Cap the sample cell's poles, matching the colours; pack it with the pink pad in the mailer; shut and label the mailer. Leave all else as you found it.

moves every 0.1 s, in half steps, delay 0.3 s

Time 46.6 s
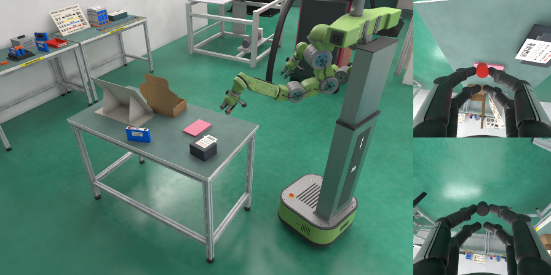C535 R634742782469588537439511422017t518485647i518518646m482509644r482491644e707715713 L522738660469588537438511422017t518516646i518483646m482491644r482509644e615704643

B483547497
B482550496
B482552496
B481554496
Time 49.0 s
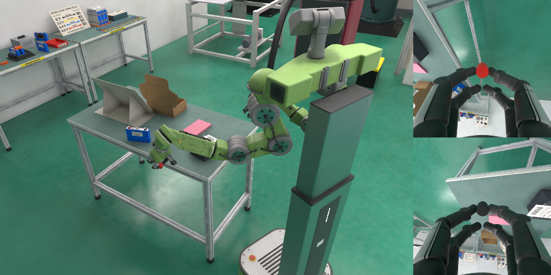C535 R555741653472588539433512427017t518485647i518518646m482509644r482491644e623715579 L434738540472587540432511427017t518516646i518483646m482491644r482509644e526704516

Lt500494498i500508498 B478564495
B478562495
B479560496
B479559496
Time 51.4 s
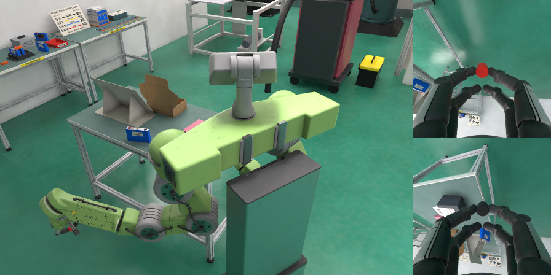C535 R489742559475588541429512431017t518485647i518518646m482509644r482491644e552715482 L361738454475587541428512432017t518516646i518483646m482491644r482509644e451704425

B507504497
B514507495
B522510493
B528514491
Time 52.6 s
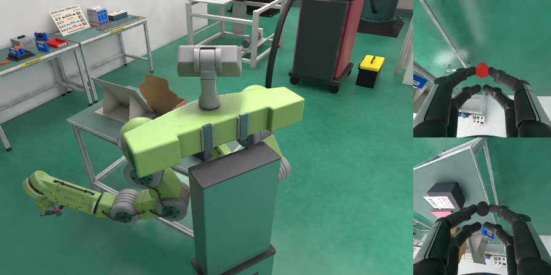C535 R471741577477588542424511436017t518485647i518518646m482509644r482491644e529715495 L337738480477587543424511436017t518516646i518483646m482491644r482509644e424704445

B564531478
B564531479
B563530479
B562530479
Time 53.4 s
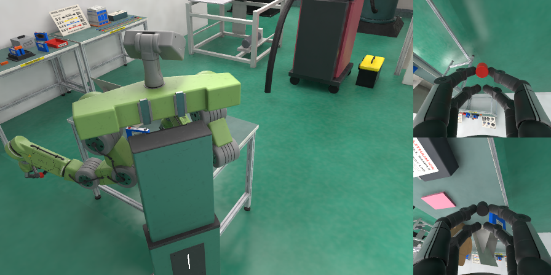C535 R443742616483588545417512445017t518485647i518518646m482509644r482491644e491715528 L298738536483588545417511446017t518516646i518483646m482491644r482509644e381704491

B547523484
B542521486
B537518487
B531515489
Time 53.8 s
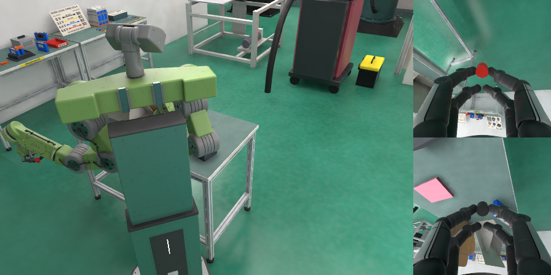C535 R431742635485588545414512450017t518485647i518518646m482509644r482491644e474715544 L282738564485588546414511451017t518516646i518483646m482491644r482509644e362704513

B525512491
B519510494
B512506496
hold
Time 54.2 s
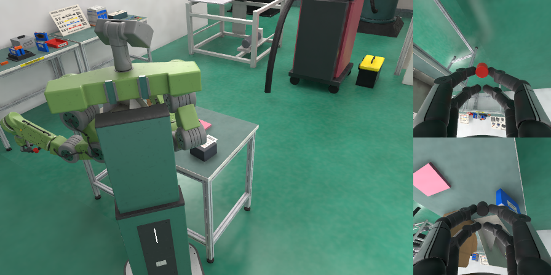C535 R424742648487588546412512453017t518485647i518518646m482509644r482491644e464715556 L273738583487588547412511454017t518516646i518483646m482491644r482509644e351704529

hold
hold
hold
hold
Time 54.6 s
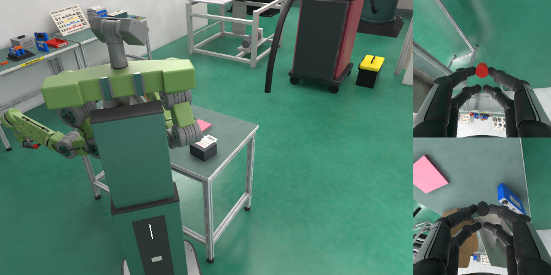C535 R422742653488588546412512455017t518485647i518518646m482509644r482491644e460715560 L269738590488588547411511455017t518516646i518483646m482491644r482509644e347704535

hold
hold
hold
hold
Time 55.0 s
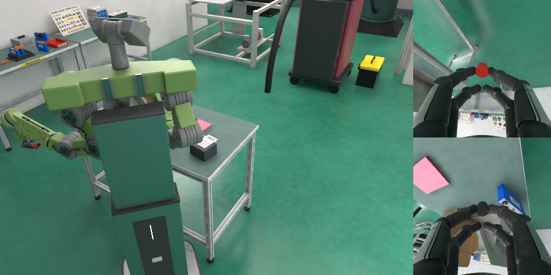C535 R423741652488588546412511455017t518485647i518518646m482509644r482491644e460715560 L270737589487587547411511455017t518516646i518483646m482491644r482509644e347704535

hold
hold
Re500498500 L523502516500504502500e510514502
Re500496500 L545506536497510503500e519522505
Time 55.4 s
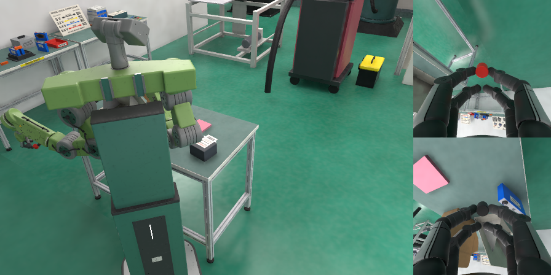C535 R422742653488588546412512455017t518485647i518518646m482509644r482491644e460715560 L270738589488588547411511455017t518516646i518483646m482491644r482509644e347704535

L568508556495518503500
L583504570495524503500
L590504578493528502500
L593502581494532500500
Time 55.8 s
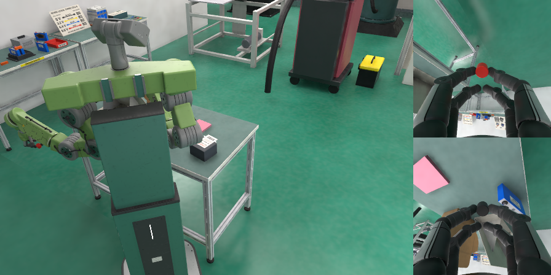C535 R422742653488588546412512455017t518485647i518518646m482509644r482491644e460715560 L274739593488588546410510458017t518516646i518483646m482491644r482509644e349707535

L592502583494534499500
L592504585495536497500
L590504585495540497500
L592500585494542499500t500495499i500509497
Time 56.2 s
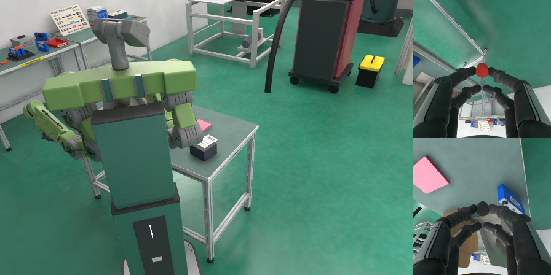C535 R423742653488588546412512455017t518485647i518518646m482509644r482491644e460715560 L292740609495590543403506476017t518516646i518483646m482491644r482509644e354708538

L592498583496542501500
L595500580496544501500
L598502576497546503500
L599500572496546507500
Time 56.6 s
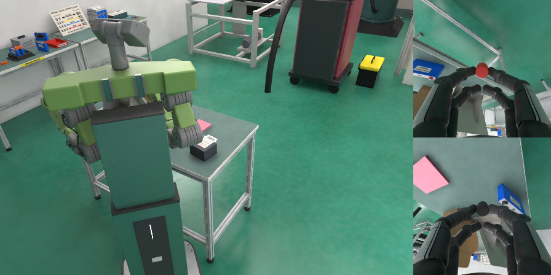C535 R422742653488588546412512455017t518485647i518518646m482509644r482491644e460715560 L312741627508592538400507503017t518516646i518483646m482491644r482509644e353706546

L602502569496548509500
L605504568495550513500
L608506564494552517500t500495498i500507497m500499500r500501500
L607508560493554519500m500498500r500502500
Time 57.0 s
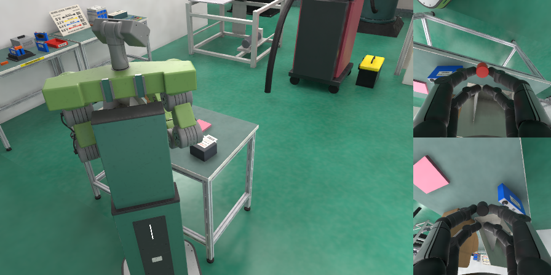C535 R423742653488588546412512455017t518485647i518518646m482509644r482491644e460715560 L332742643516594531406504535016t518516647i518483646m482491644r482509644e354703558

L607516558490552522500
L610524556488550524500i500508497m500501500r500499500
L606532554484546521500m500501500r500499500
L599536550485538519500
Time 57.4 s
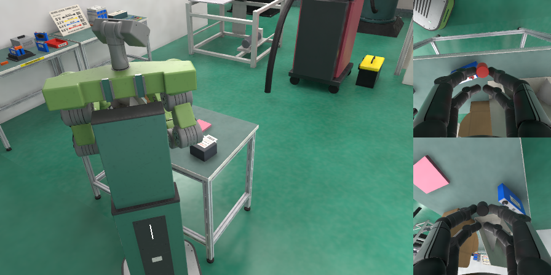C535 R423742653488588546412512455017t518485647i518518646m482509644r482491644e461715560 L354743657515597519426498567016t518516647i518484646m482490644r482510644e360700572

L575536537488522514500t500494498
L547530524494508507500
L520518509
L504504501500500500500
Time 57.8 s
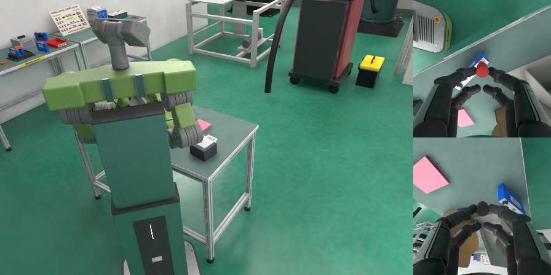C535 R423742653488588546412512455017t518485647i518518646m482509644r482491644e461715560 L376750668503600504452498588016t518516647i518484646m482491644r482509644e371694589

hold
Rt500505498i500490497
L497502497
L490512491502498500500
